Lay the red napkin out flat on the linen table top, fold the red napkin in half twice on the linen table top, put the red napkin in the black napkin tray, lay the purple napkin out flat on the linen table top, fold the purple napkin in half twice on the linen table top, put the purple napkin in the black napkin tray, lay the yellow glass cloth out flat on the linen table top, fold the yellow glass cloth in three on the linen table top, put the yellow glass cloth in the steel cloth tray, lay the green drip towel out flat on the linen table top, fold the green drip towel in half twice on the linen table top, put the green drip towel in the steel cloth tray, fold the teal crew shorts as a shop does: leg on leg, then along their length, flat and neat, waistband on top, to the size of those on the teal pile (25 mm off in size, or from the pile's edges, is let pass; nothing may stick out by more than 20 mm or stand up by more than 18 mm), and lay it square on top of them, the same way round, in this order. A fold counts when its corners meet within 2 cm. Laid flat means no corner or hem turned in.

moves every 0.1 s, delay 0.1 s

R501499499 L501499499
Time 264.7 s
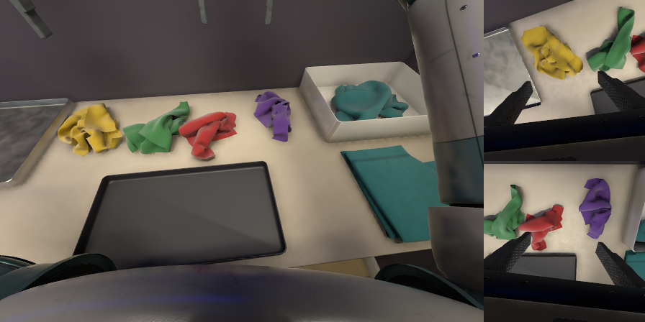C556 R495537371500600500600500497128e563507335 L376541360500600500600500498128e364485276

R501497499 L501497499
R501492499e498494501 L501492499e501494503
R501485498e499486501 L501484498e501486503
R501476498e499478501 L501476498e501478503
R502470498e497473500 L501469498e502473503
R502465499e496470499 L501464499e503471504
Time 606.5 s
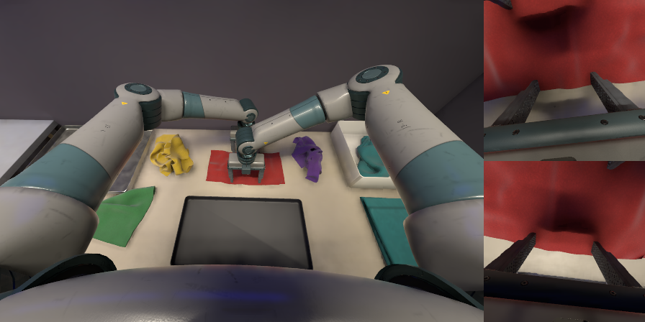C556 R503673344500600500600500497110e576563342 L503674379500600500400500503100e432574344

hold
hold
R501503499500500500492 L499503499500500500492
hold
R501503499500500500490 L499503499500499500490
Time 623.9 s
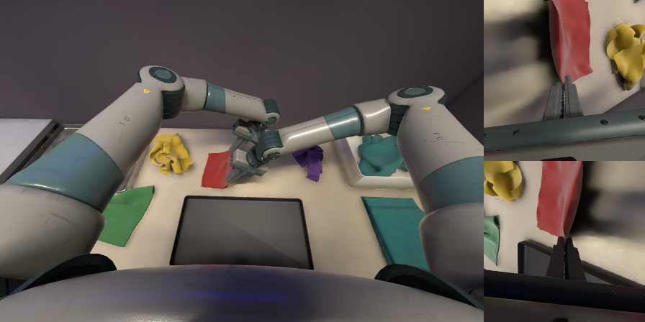C556 R487659336447585501585553498004e599570334 L487660372446584501416446501004e449565345

R534515498500500510500 L534514498501501510500
R535513498500500509500 L535512498501500509500
R535511498501500508500 L535511498501500508500
R531508498500500507500 L531507498501500506500
R524505498500500505500 L524504498501501505500
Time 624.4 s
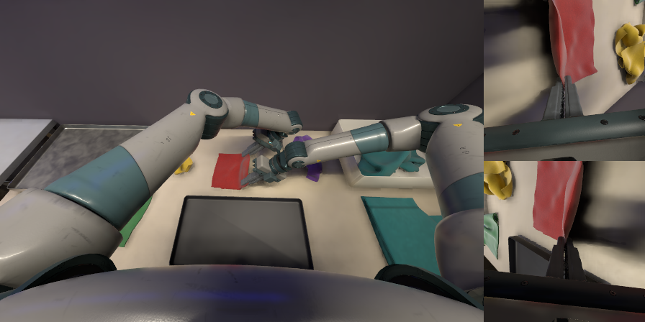C556 R501665335436577502577564498004e617574323 L502666372435576501424435501004e474575337

R514502499500500503500e510491495 L514501498
hold
hold
hold
hold
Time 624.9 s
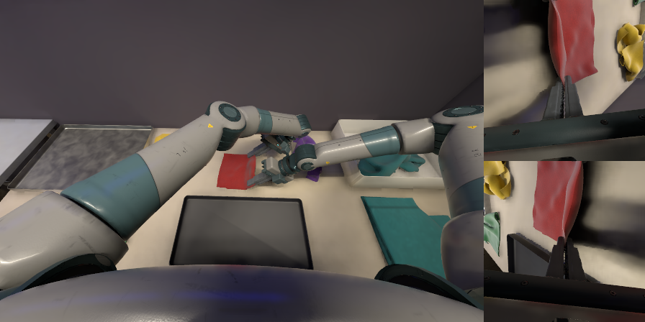C556 R506666336433574502574567498004e622572320 L507667372433574502426433502004e485580332

R500499498
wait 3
L498499499
hold
hold
R499491498500500497500 L499491499500500497500
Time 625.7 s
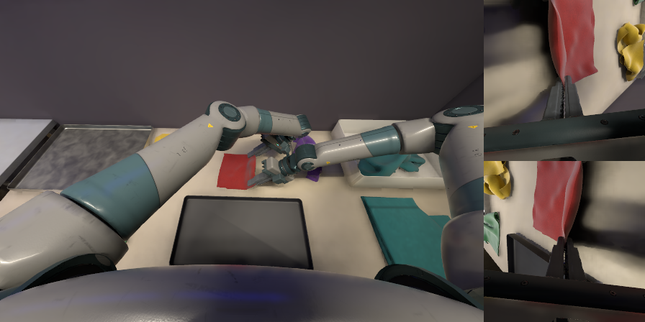C556 R506666335433574501574567498004e622572320 L507667372433574502426433502004e485580332

R500482498500500494500 L500481498500500493500
R502469498500500488500 L501468499500500488500e466466524
R503460498500500484500e487457517 L503459498499500484500
R507456498500500480500 L507455498499499481500
R511457497499500479500 L512456498499499479500
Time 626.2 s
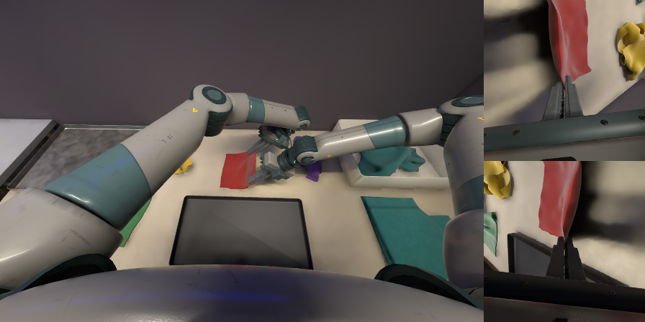C556 R507658335441581502581559498004e621565322 L507659372441581502419441502004e475570338

R517460497499500478500 L517458497499499478500e458468514
R522462498499500478500 L522461497499500478500
R525465498499500477500 L525464497499500478500
R527468497499500477500 L527468497499500478500
R530471497499500477500 L530470499499500478500
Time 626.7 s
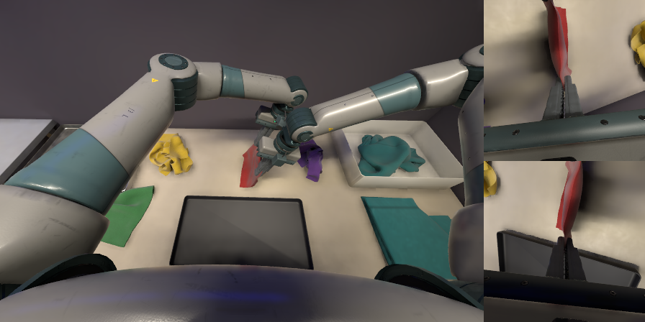C556 R515642335468595501595532497004e612542329 L515643371468595502405468502004e458557345

R533473498499500478500e479457502 L532472499499500478500
R531478498499500481500 L530477498499500481500e484497502
R525483498499500485500 L525483498499500485500
R516489498 L515489498500500491500
R508495499499500495500 L508495499500500495500
